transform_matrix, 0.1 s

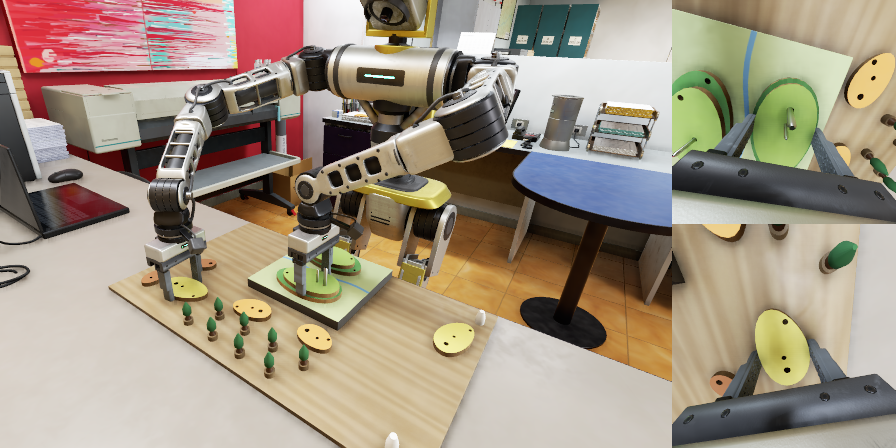R 520 -212 22, 0 -1 -100, 99 10 0, 64. L 368 22 55, 0 0 -100, 100 0 0, 76. Base. Camera 894 417 496, -76 -50 -43, -56 82 4
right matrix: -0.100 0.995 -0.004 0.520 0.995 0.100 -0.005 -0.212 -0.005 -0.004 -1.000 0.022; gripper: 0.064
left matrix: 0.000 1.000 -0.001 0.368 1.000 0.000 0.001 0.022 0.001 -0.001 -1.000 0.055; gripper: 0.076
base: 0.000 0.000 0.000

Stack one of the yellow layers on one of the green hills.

right matrix: -0.122 0.993 0.005 0.519 0.993 0.122 -0.005 -0.210 -0.006 0.004 -1.000 0.033; gripper: 0.054
left matrix: 0.000 1.000 -0.002 0.368 1.000 0.000 0.001 0.022 0.001 -0.002 -1.000 0.056; gripper: 0.088
